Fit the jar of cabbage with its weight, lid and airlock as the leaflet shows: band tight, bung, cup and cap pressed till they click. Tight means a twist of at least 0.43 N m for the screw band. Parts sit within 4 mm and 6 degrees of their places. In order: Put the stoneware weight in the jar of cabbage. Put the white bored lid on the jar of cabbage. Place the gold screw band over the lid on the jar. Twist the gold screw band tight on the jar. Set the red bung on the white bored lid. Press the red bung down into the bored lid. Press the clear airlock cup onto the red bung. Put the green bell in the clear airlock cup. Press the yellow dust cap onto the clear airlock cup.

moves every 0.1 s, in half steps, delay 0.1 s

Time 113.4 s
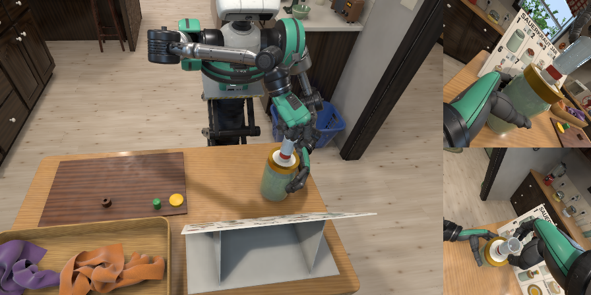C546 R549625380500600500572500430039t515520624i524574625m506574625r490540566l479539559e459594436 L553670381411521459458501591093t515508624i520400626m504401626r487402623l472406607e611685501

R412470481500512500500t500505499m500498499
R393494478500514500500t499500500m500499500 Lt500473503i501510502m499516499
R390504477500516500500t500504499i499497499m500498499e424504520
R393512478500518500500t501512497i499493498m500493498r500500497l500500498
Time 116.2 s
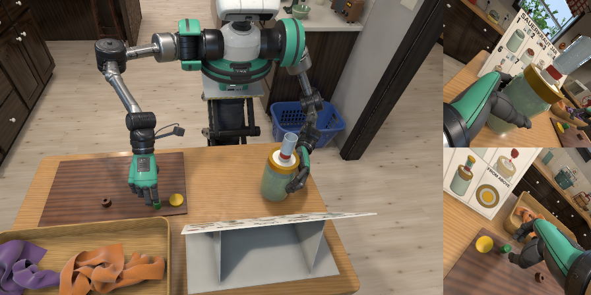C546 R454672360500600500512500401032t515523624i523570626m506570625r490540566l478539560e408615458 L553670381411521459458501591093t515508624i521400626m504401626r487402623l472406607e611685500

R501540497
R500534500
R500524500t500503500i500497500m500497500
R500512500t500505500i500495500m500495500
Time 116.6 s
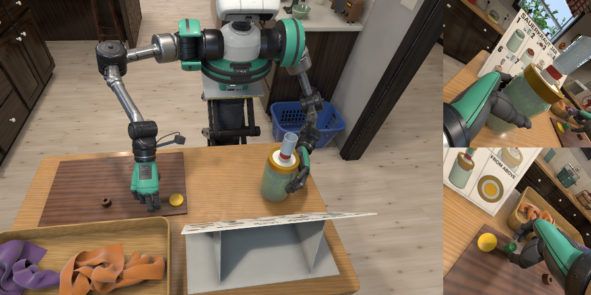C546 R455680360500600500512500401032t515523624i523570626m506570625r490540566l478539560e409617457 L553670381411521459458501591093t515508624i521400626m504401626r487402623l472406607e611685501

R500506500i500495500m500495500
Rt500504500i500495500m500495500
Rt500504500i500495500m500495500
Ri500494500m500495500
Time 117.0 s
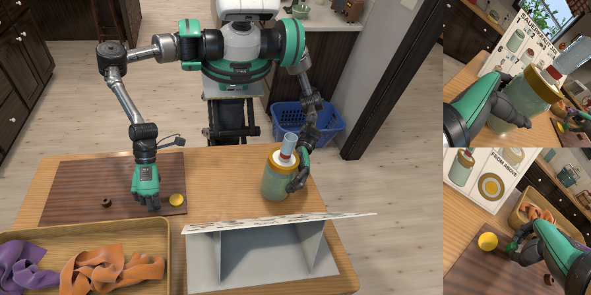C546 R454681360500600500512500401021t515528624i523564626m506564625r490540566l478539560e409618456 L553670381411521459458501591093t515508624i521400626m504401626r487402623l472406607e611685500

Rt500499500i500499500m500495500
Rm500494500
Rt500504499i500497499m500499499
Rt500511498i500494499m500499499r500500498l501500498
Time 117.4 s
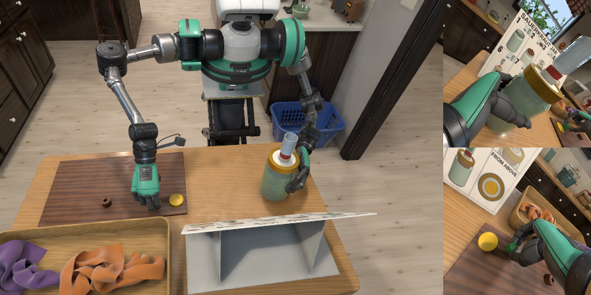C546 R454681360500600500512500401019t515527625i523562626m506559626r490540566l478539560e409618456 L553670381411521459458501591093t515508624i521400626m504401626r487402623l472406607e611685500

Rt500510498i500495499r500500497
R500496500t501509498m500497499l501500497 Li499509502m500516499
R500482500t501507498m500496498r500500497
R503462501500498500500r500500497l500500497
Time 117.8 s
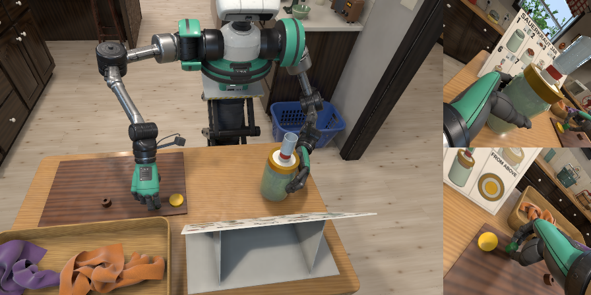C546 R454680360500600500512500401017t515530624i524561626m506561626r490540563l479539558e409618456 L553670381411521459458501591093t515508624i520400626m504401626r487402623l472406607e611685500

R505434502500494500500m500497498r500500497
R512412502500490500500t502506499m500498499r500500497l500500498
R521400504500488500500r500501498l500501498e503470501
R531396506500486500500e510466498
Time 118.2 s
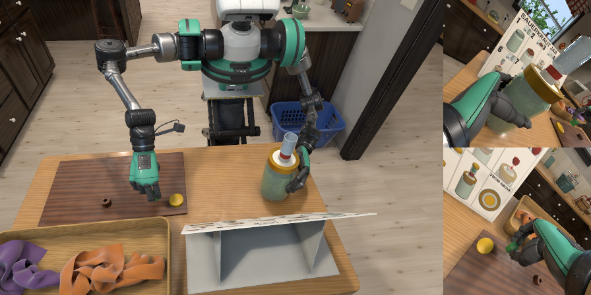C546 R456666360500600500517500401017t515529624i524561626m506561625r490540560l479539555e409615457 L553670381411521459458501591093t515508624i520400626m504401626r487402623l472406607e611685501

R543398510500484500500r500502499e514468492
R555408511501482502500e522470484
R566412513500480500500e526468480
R577420517502480499500e532466478
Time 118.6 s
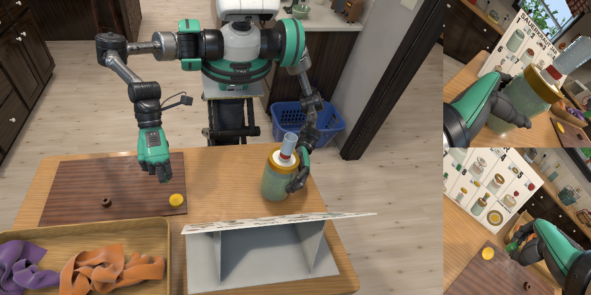C546 R466645362500600499528500404017t515529624i524561626m506561625r490542559l479540554e411608456 L553670381411521459458501591093t515508624i520400626m504401626r487402623l472406607e611685500

R584428519500480500500
R588434519500480500500
R591440520500480500500
R593442519500480500500
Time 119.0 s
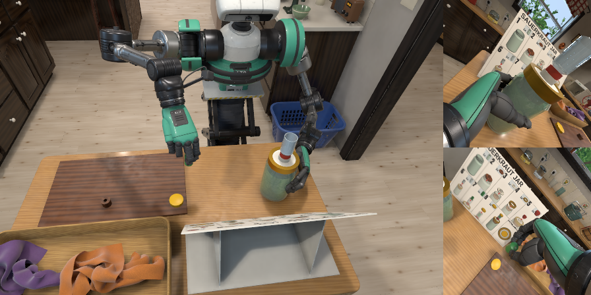C546 R484631366500600500542500409017t516529624i524561626m506561625r490542559l479540554e418602451 L553670381411521459458501591093t515508624i520400626m504401626r487402623l472406607e611685500

R596448520500478500500t501507498
R598452521502478499500i499495498e555470476
R600458520500480500500e560470477
R603462521499482498500e564472477
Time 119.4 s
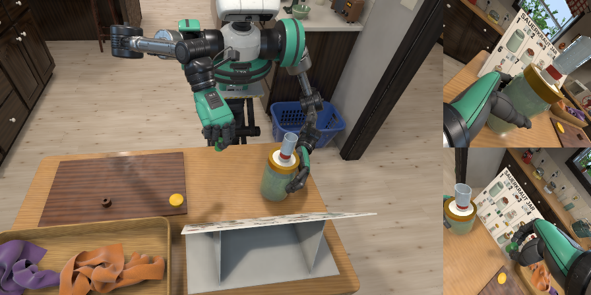C546 R504620370500600500556500417017t516529624i524561626m506561625r490542559l479540554e429596446 L553670381411521459458501591093t515508624i520400626m504401626r487402623l472406607e611685500

R603470523499482498500r499500499l500501499
R605476522500482500500t501508498
R607482522500484500500
R607488522500486500500r500501499
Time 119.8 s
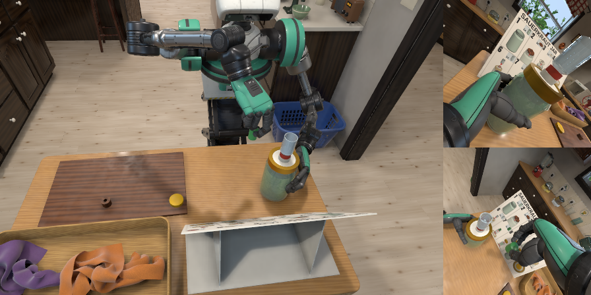C546 R526614374499600500566500425017t515529624i524561625m506561625r490542558l478541553e443591441 L553670381411521459458501591093t515508624i520400626m504401626r487402623l472406607e611685500

R605494522499486498500
R598502521499488498500
R574514516
R546522511e530496498
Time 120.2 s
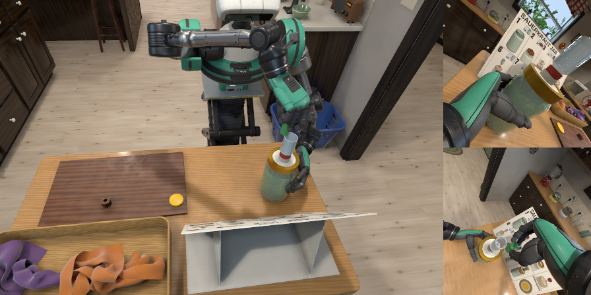C546 R545613378500600500572500431017t515529624i524561625m506561625r490543557l478541553e459590438 L553670381411521459458501591093t515508624i520400626m504401626r487402623l472406607e611685500

R519518503
hold
hold
R498498501
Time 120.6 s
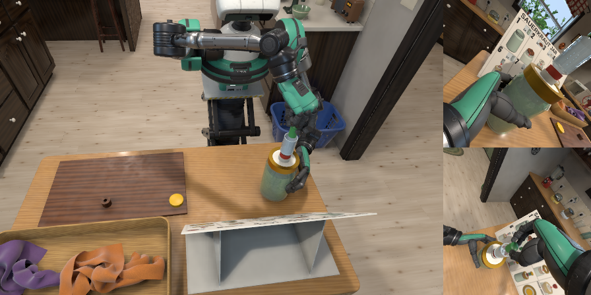C546 R551616379500600500572500431017t515529624i524561625m506561625r490543557l478541553e463589438 L553670381411521459458501591093t515508624i520400626m504401626r487402623l472406607e611685500

R500500500 Lt499473503i500509502
R499508503
R499518503501500497500
R498524501
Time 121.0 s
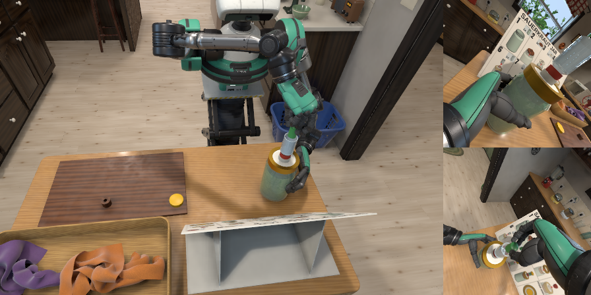C546 R551617380500600500572500431017t515529624i524561625m506561625r490543557l478541553e462590438 L553670381411521459458501591093t515508624i520400626m504401626r487402623l472406607e611685500

R498524501503500497500
R498522501
R500516500t502506499i499496499
R499510498t501502500i500499500m500499500
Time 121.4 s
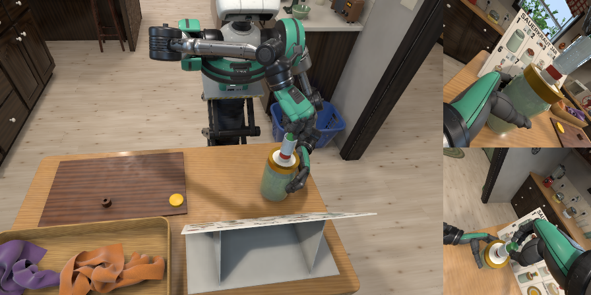C546 R551622380502600501572499431017t515529624i524561625m506561625r490543557l478541553e460592437 L553670381411521459458501591093t515508624i520400626m504401626r487402623l472406607e611685500

Rt500499500i500501500m500501500
R500502500i500501500m500502500
Rt500498500i500502500m500502500
Rt500498500i500503500m500503500
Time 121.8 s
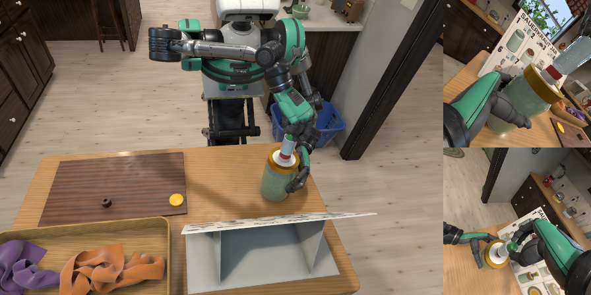C546 R551623380502600501572499431020t516528624i524562626m506562625r490543557l478541553e460592437 L553670381411521459458501591093t515508624i520400626m504401626r487402623l472406607e611685500

Rt500496500i500503500m500504500
Rt500498500i500505500m500505500r500500502l500499502
Rt499500500l500499504
R498496501t499500500m500503500r500497504
